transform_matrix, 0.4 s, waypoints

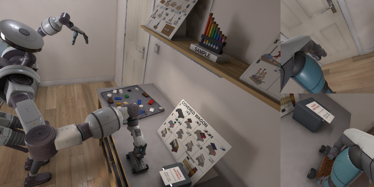R 647 -749 59, 0 -1 -100, -9 -100 1, 32, tips 22 23 153, 21 94 155, 9 56 79. L 599 482 329, 0 0 -100, -98 -18 0, 119, tips 21 14 152, 30 -130 154, 6 -130 154. Camera 269 -1279 866, 46 71 -53, 87 -47 11
right matrix: 0.996 -0.091 -0.001 0.647 -0.091 -0.996 -0.010 -0.749 0.000 0.010 -1.000 0.059; gripper: 0.032; thumb: 0.022 0.023 0.153; index: 0.021 0.094 0.155; middle: 0.009 0.056 0.079
left matrix: 0.176 -0.984 0.001 0.599 -0.984 -0.176 -0.001 0.482 0.001 -0.001 -1.000 0.329; gripper: 0.119; thumb: 0.021 0.014 0.152; index: 0.030 -0.130 0.154; middle: 0.006 -0.130 0.154

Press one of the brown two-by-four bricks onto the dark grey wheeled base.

right matrix: 0.996 -0.090 -0.006 0.647 -0.090 -0.996 -0.007 -0.750 -0.006 0.008 -1.000 0.048; gripper: 0.017; thumb: 0.024 0.050 0.147; index: 0.026 0.066 0.149
left matrix: 0.176 -0.984 0.000 0.600 -0.984 -0.176 0.000 0.481 0.000 0.000 -1.000 0.329
